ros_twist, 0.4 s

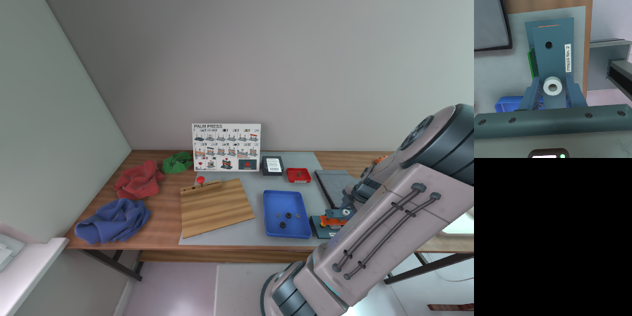R 344 -303 940, 0 0 -100, -100 1 0, 36. Base. Head 0 42. Camera 7 150 1554, 74 0 -67, 0 -100 0

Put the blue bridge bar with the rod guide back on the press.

twist: {linear: {x: 0.000, y: -0.003, z: -0.007}, angular: {x: 0.00, y: 0.00, z: 0.00}}
gripper: {position: 0.000}
cmd_vel: {linear: {x: 0.000, y: 0.000}, angular: {z: 0.000}}
head: {pan: 0.00, tilt: 0.00}
